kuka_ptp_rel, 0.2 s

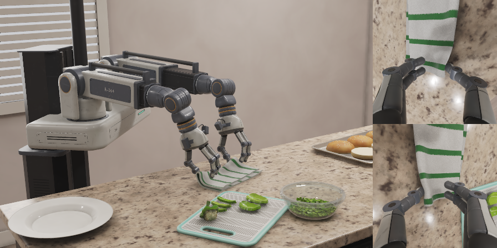R joints 26 87 6 11 -70 -8, 515 -345 953, 33 5 -94, 89 -36 30, 37, tips 0 -28 145, 12 26 146, -12 26 146. L joints -31 87 141 7 -68 6, 584 -184 951, 22 -27 -94, -88 36 -30, 38, tips 0 28 145, 12 -27 146, -12 -27 146. Torso joints 700. Camera 858 -1912 1503, -24 94 -24, 97 24 -3

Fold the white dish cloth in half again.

R: PTP_REL {A1 0.04, A2 1.43, A3 0.4, A4 -0.08, A5 -1.41, A6 0.26}
R: GRIP(44.0)
R: SET_thumb({thumb_x 0.0, thumb_y -3.5, thumb_z 0.7})
R: SET_index({index_x 0.0, index_y 3.8, index_z 0.0})
R: SET_middle({middle_x 0.0, middle_y 3.9, middle_z 0.1})
L: PTP_REL {A1 0.10, A2 1.40, A3 0.6, A4 -0.03, A5 -1.39, A6 0.08}
L: GRIP(43.8)
L: SET_thumb({thumb_x 0.0, thumb_y 3.3, thumb_z 0.2})
L: SET_index({index_x 0.0, index_y -3.9, index_z -0.3})
L: SET_middle({middle_x 0.0, middle_y -3.9, middle_z 0.3})
